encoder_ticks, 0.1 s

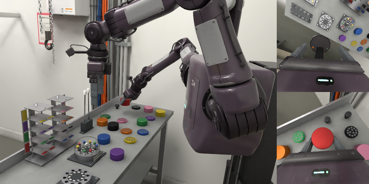R joints 10 106 -57 80 -15 0 -49, 380 -775 894, 44 -43 -79, -70 -71 0, 66. L joints 160 -4 -136 95 -28 65 -163, 442 -30 1172, 0 0 -100, 0 -100 0, 110. Torso joints 727. Base. Camera 312 738 1424, -1 -96 -29, -100 -1 6
2158,3255,1403,2955,1874,2044,1485,66,3864,2006,499,3131,1734,2785,198,110,727,0,0,2048

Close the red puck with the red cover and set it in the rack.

2181,3288,1462,3064,1771,1955,1550,56,3862,2002,499,3126,1734,2786,200,110,727,0,0,2048
